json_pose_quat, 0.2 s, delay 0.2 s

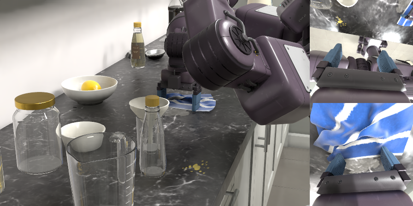R 602 28 14, 1 -1 -100, -100 9 -1, 94. L 456 266 286, 0 0 -100, 0 -100 0, 94. Camera 195 1401 488, 31 -90 -31, -94 -33 -1
{"right": {"position": [0.602, 0.028, 0.014], "rotation": [0.001, 0.675, -0.738, 0.007], "gripper": 0.094}, "left": {"position": [0.456, 0.266, 0.286], "rotation": [0.000, -1.000, 0.000, 0.000], "gripper": 0.094}}

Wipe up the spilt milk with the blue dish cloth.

{"right": {"position": [0.613, 0.042, 0.010], "rotation": [0.002, 0.675, -0.737, 0.004]}, "left": {"position": [0.457, 0.266, 0.286]}}
